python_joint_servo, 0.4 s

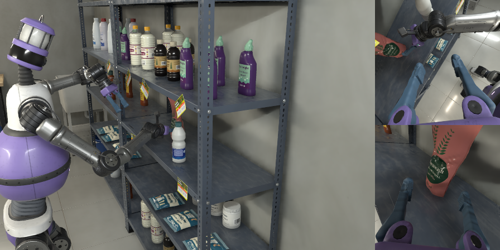R joints 46 13 -42 73 -126 29 -16, 709 -19 103, 71 65 -27, 67 -74 0, 100. L joints 97 20 -76 112 -106 82 -134, 453 -34 264, 45 -36 -82, -71 -70 -9, 60. Torso joints 279. Camera 10 -1708 729, 41 86 -31, 90 -44 -1
right.servo_j([0.805, 0.235, -0.728, 1.281, -2.208, 0.514, -0.272])
right.gripper.move(0.100)
left.servo_j([1.701, 0.345, -1.335, 1.954, -1.848, 1.429, -2.338])
left.gripper.move(0.060)
torso.move(0.279)

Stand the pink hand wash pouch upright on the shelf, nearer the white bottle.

right.servo_j([0.907, 0.107, -0.734, 1.074, -2.264, 0.508, -0.254])
